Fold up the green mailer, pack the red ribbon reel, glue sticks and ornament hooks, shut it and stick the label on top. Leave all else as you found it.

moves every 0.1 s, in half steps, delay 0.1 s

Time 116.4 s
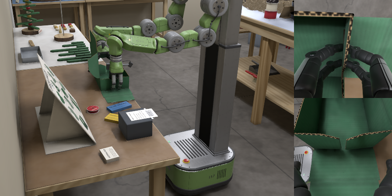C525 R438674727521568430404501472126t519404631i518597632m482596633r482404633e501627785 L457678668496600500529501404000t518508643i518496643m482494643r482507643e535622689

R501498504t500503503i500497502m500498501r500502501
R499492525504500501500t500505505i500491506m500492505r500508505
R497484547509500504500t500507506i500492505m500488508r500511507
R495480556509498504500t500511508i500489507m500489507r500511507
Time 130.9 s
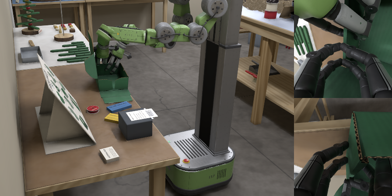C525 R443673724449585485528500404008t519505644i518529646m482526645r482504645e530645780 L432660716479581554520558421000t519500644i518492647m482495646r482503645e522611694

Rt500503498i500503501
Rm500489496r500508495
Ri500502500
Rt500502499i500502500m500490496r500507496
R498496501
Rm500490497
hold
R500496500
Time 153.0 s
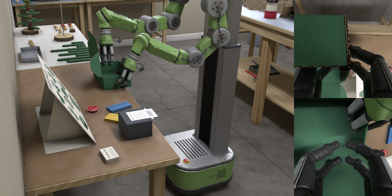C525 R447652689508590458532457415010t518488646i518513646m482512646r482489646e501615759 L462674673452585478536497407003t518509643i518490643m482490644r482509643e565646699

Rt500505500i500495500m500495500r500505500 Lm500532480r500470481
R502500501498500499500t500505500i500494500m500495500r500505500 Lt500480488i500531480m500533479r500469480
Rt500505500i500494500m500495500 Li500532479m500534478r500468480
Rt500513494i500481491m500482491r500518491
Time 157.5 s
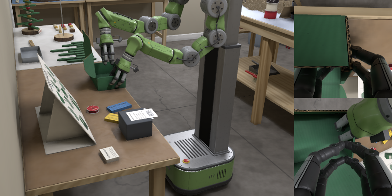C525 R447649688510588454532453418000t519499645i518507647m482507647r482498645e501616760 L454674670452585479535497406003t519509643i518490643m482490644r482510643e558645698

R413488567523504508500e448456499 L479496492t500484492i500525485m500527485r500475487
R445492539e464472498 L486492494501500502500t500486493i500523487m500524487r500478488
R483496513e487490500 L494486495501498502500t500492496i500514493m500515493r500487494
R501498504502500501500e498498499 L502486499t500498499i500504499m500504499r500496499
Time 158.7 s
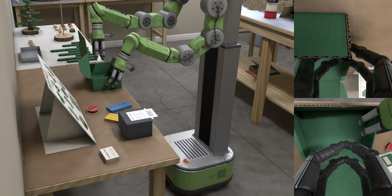C525 R434647699506594465532465412000t519499645i518507647m482507647r482498645e494610761 L449672668451585479535497406024t518520645i518481645m482481645r482520645e553643696

L502498501t500502501m500497501r500503501
L501494502t500502501i500498501
L501484502498500501500t500501501
L502470501498500499500i500500501r500500501
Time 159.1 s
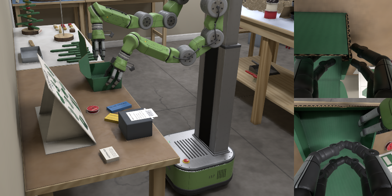C525 R434648699506594465532465412000t519499645i518507647m482507647r482498645e494610761 L449671668451585479535497406031t518524647i518477646m482477646r482523646e553643696

L503458503t500497499i500502500m500502500r500498500
L501448504504500501500t500495499i500506499m500506499r500494499
L502452501507500504500t500499500i500501500m500500501r500499500
L502472499t500498499i500504499m500503499r500496499
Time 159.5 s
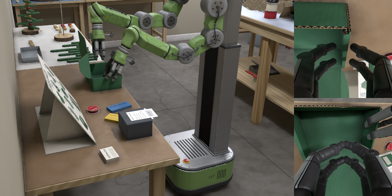C525 R434647699506594465532465412000t519499645i518507647m482507647r482498645e494610761 L449662669451585480535498406025t518520646i518480646m482480646r482520646e551640696

Lt500501500i500499500m500499500r500501500
L502498501502500499500
L502498501i500498501m500499501
Lr500501501
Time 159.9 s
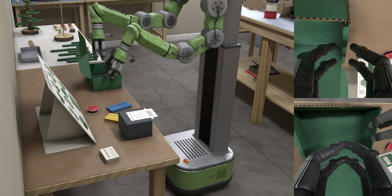C525 R434648699506594465532465412000t519499645i518507647m482507647r482498645e494610761 L450659669450585482535500406025t518521646i518480646m482479646r482521646e550639695

hold
hold
L504498501
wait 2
R500502508494502502500 L501496502502500499500i500501500m500501500r500499500
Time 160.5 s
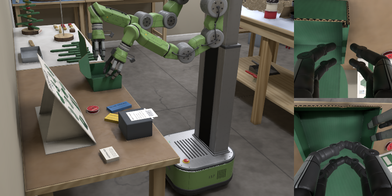C525 R434648699506594465532465412000t519499645i518507647m482507647r482498645e494610761 L450659669450585482535501406027t518521646i518479647m482479647r482521647e550639695

R486514544468508503500t500523484i500461471m500461471r500534474 L494480495516500499500t500499500i500504499m500504499r500496499
R471524586440514507500t500508494i500479487m500479487r500516489 L489462491534502501500t500495499i500509497m500509497r500491497
R473520585443514506500t500492500i500501497m500501497r500494499 L486462494549504502500t500496500i500503500m500503500r500497500
R486506544472508504500t500488501i500508500m500509499r500488501 L487474500564506504500t500493498i500511497m500511497r500489497
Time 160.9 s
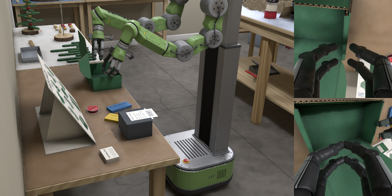C525 R430651711499580440528443423000t519496645i518506646m482506647r482496645e498621773 L448655668450587498534517408018t518518646i518484645m482484645r482516645e547635692

R494508516488504501500m500508501 L489492499573508506500t500500501i500499502m500499502r500501502
R495520518486506502500 L489506497575512507500t500498499i500503499m500503499r500497499
R495528520486506502500i500503501m500503501 L490516501558510506500t500489496i500514494m500514494r500486494
R500528513 L495520506526504505500t500501500i500501500m500501500r500499500
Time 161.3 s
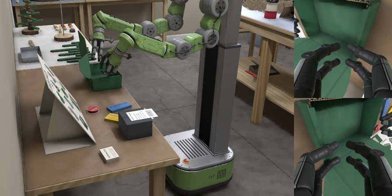C525 R428654716494572430525434430013t519485646i518514646m482514647r482486646e502628780 L445653669449574544527562426011t518515645i518488645m482488645r482512645e543628680

R504526505 L502524508t500496499i500508498m500507498r500492498
R504526505 L504526505t500505503i500491504m500492503r500508503
R503528503t500498501 L502526501500500500500
R504534501 L502528499t500506503
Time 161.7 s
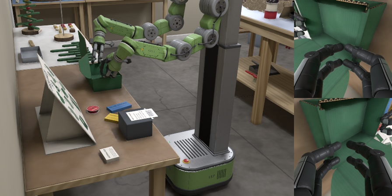C525 R428658717493570429526432431007t518491644i518514647m482515647r482485646e504632782 L444658670449571549525567430002t518509644i518491645m482490645r482510645e543630678

R504536499t501491504 L501530502t500509504i500496501
Rt501487506 L499528502t501512505
R503522495t501484507r500495502 L497516505t501515506r500504502
R506504492t501481507r500494503 L496496507t501517507
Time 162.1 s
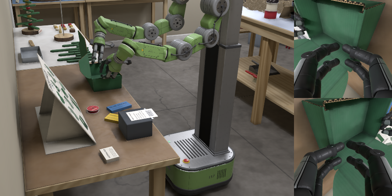C525 R427660717493570429526433431003t518496642i518514647m482515647r482489645e504632782 L445659670449571549525567430004t518505643i518485647m482486646r482512645e542630677

R505478494t501479507r500493503 L497472505t501518506r500504502
R501450504t501480506r500497501 L503448495t501515504r500501500
R499444511r500501500 L505444490t500509502
R502464508t500502499r500502499 L507466496t500496499r500499499
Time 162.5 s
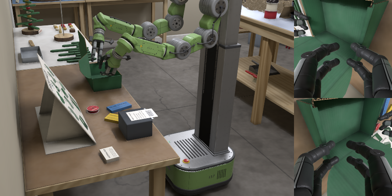C525 R427653717494571429525433430024t519475650i518514647m482515647r482483647e503630781 L444652669449571549526566430023t519524649i518485647m482486646r482516647e541627677

Rt500510497 Lt499491498
Rt500511497
Lt500495498
Lt500498499
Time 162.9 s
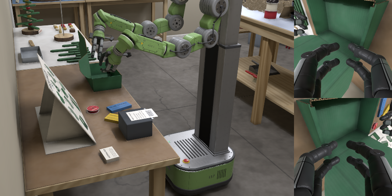C525 R427650718494570429525433431015t519483647i518514647m482515647r482485647e503628782 L445649669449571549526567430015t518516647i518485647m482486646r482515646e541626677

hold
R502498501
R501498502 L502498501
hold
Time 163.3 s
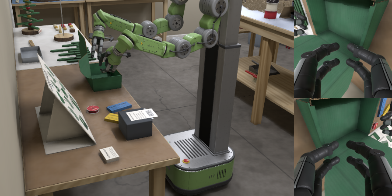C525 R427650717494570429525433431014t519485647i518514647m482515647r482485647e502628782 L444649669449571549526567430014t518515647i518485647m482486646r482515646e541626677

hold
hold
L519504457490496486500t500506500i500494500m500494500r500506500
L537508412477494471500t500503500i500497500m500496500r500503500
L542508394473492466500t500507500i500492500m500492500r500508500
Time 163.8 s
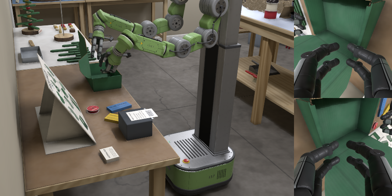C525 R427650718494570429525433431014t519485647i518514647m482515647r482485647e502628782 L446650665451574546529563428016t518516647i518484647m482485646r482516646e541624675

Re498498499 L542510394473492464500t500502500i500497500m500497500r500503500e470460463
L544512393470492463500t500507500i500493500m500493500r500507500
L546512395470492463500t500502500i500497500m500497500r500503500
L546510401471492465500t500507500i500493500m500493500r500507500
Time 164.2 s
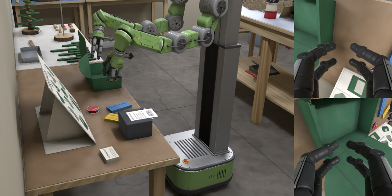C525 R427650717494570429525433431014t519485647i518514647m482515647r482485647e502628782 L455653641471592527547538420029t518522647i518478647m482478646r482522646e535615667

L544508408472492469500t500502500i500497500m500497500r500503500
L540508415475492470500t500507500i500493500m500493500r500507500
L532506426478494473500t500510500i500489500m500489500r500511500
L519502457485498484500t500515500i500485500m500484500r500515500
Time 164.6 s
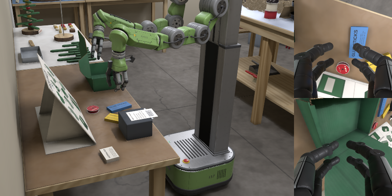C525 R427650717494570429525433431014t519485647i518514647m482515647r482485647e502628782 L464656619494600507557509419040t518528647i518472647m482472646r482528646e530608661

L507498488t500515500i500484500m500484500r500516500
hold
Lm500494500
Lt500502500
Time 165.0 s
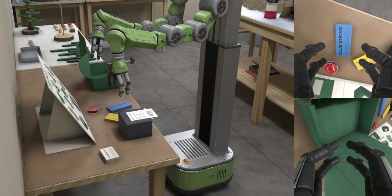C525 R427650717494570429525433431014t519485647i518514647m482515647r482485647e502628782 L466656613501600501558500419075t518546647i518455647m482455646r482545647e528606659

hold
L503500503
hold
hold
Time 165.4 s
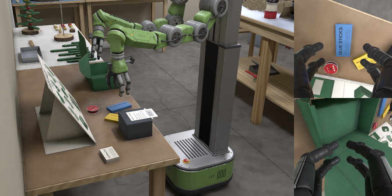C525 R427650717494570429525433431014t519485647i518514647m482515647r482485647e502628782 L466656614501600500558500419078t518547647i518453647m482453646r482547647e528606659

hold
R532498524 L503530503
R563500544 L501560502
R575500551 L503574503
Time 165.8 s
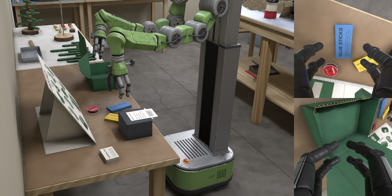C525 R431650721493570429525433431014t519485647i518514647m482515647r482485647e505629783 L466662614501600501558500419078t518547647i518453647m482453646r482547647e528607659

R573498551e560528526 L503570503t500497500i500502500m500503500r500497500e501518502
R568500549 L503556503t500495500i500505500m500505500r500495500
R558502541 L501534502t500493500i500507500m500508500r500492500
R535502525 L500520500t500489500i500511500m500512500r500489500
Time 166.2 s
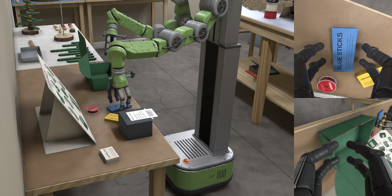C525 R447650731493570429525433431014t519485647i518514647m482515647r482485647e520635789 L466675614501600501558500419072t518544647i518456647m482456646r482544647e528612660

L500512500t500496500i500507500m500507500r500493500
Lt500485497i500523496m500522496r500477496
R501500502 Lt500497500i500503500m500503500r500497500
Lt500494500i500504500r500500501
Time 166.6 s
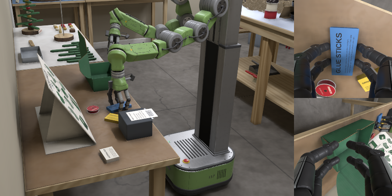C525 R449651733493570429525433431014t519485647i518514647m482515647r482485647e523636790 L466678614501600501558500419046t518532646i518470646m482469646r482531646e528613660

Lt500491498i500513497m500514497r500485497
Lt500478494i500533489m500533489r500467489
Lt500468487i500546477m500547477r500454478
Lm500546478
Lt500468487i500544478
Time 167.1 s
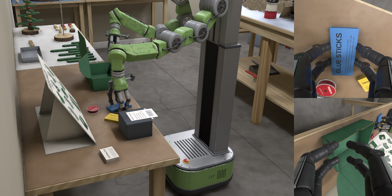C525 R449651733494570429525433431014t519485647i518514647m482515647r482485647e523636790 L466678614501600501558500419043t518530646i518471646m482471646r482530646e528613660

hold
L503496503
L503484503
L503468503
L502432506500502500500
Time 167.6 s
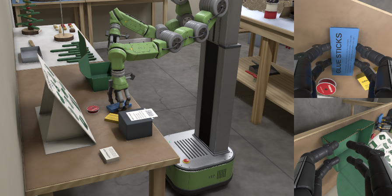C525 R449651733494570429525433431014t519485647i518514647m482515647r482485647e523636790 L466676614501600500558500419043t518530646i518471646m482471646r482530646e529613660

L501406518
L497414553500506500500
L494440592500510500500
L491464613501512498500
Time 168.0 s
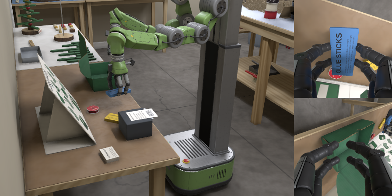C525 R449651733494570429525433431014t519485647i518514647m482515647r482485647e523636790 L465659621500600500555500417043t518530646i518471646m482471646r482530646e529608663

L490476622501512498500
L488482622501512498500
L489484618502514499500
L488486610504514499500
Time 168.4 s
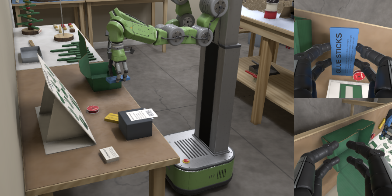C525 R449651733494570429525433431014t519485647i518514647m482515647r482485647e523636790 L463654647500600499547499412043t518530646i518471646m482471646r482530646e532609677

L489488603503512497500
L491488598501510498500
Re498498499 L492488588502508499500e498502536
L497492553502506499500e497500520
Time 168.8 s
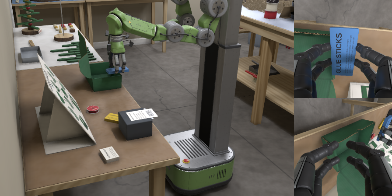C525 R449651733494570429525433431014t519485647i518514647m482515647r482485647e523636790 L461651669501600500540499408043t518530646i518471646m482471646r482530646e533608688

Le497496505
hold
hold
L502498499
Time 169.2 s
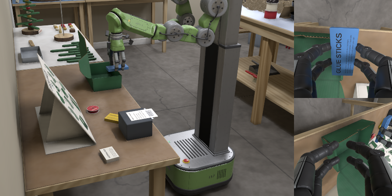C525 R449651733494570429525433431014t519485647i518514647m482515647r482485647e524635790 L460650674501600500538500408043t518530646i518471646m482471646r482530646e533608691

hold
R503498503
hold
hold
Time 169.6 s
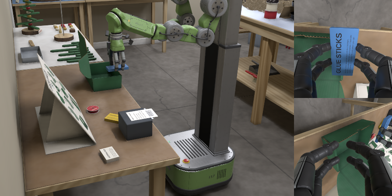C525 R449651733494570429525433431014t519485647i518514647m482515647r482485647e524635790 L460650674501600500538500408043t518530646i518471646m482471646r482530646e533608691

R504498499
hold
hold
B503502500
B511509499
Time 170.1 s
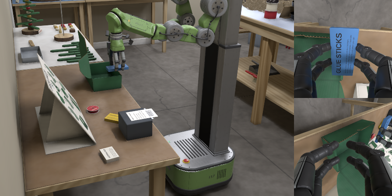C525 R450651733494570429525433431014t519485647i518514647m482515647r482485647e524635790 L460650674501600500538500408043t518530646i518471646m482471646r482530646e533608691

B522519497
B532528495
B539534495
R497502490 B542537495
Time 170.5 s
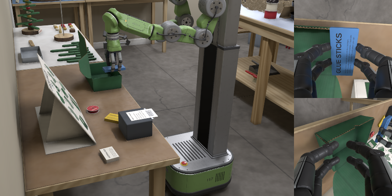C525 R445650725493570429525432431014t519485647i518514647m482515647r482485647e519635780 L455650666501600500537499407043t518530646i518471646m482471646r482530646e527608681

B543538495
B540535495
B533529495
B524520496
